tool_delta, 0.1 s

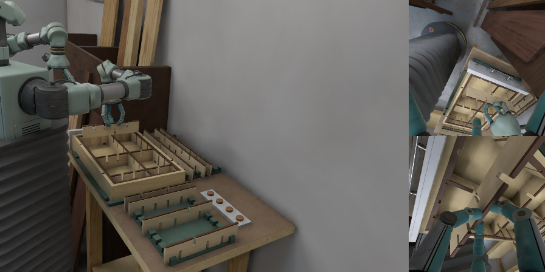R -363 579 1526, 15 97 -21, 53 -26 -81, 22, tips 0 1 142, 21 18 148, -21 18 147. L -618 450 1578, 1 100 0, 0 0 100, 142, tips 0 109 127, 95 -55 129, -95 -55 129. Base. Camera 715, 4 37 93, 99 -11 0

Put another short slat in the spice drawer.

R500499502500500500497t500519485i495482495m505482495 L500500500500500500500t500500500i501499499m499499499 B500500500
